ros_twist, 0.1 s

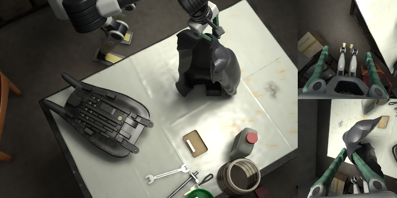R 642 -406 454, 41 11 -91, -42 -86 -29, 1. L 429 79 393, 0 0 -100, 0 -100 0, 124. Camera 585 -1036 1541, -9 30 -95, 96 28 0

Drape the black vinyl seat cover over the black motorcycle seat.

right_twist: {linear: {x: -0.017, y: -0.156, z: 0.103}, angular: {x: 0.11, y: -0.07, z: -0.71}}
right_gripper: {position: 0.000}
left_twist: {linear: {x: 0.000, y: -0.001, z: 0.000}, angular: {x: 0.00, y: 0.00, z: 0.00}}
left_gripper: {position: 0.124}
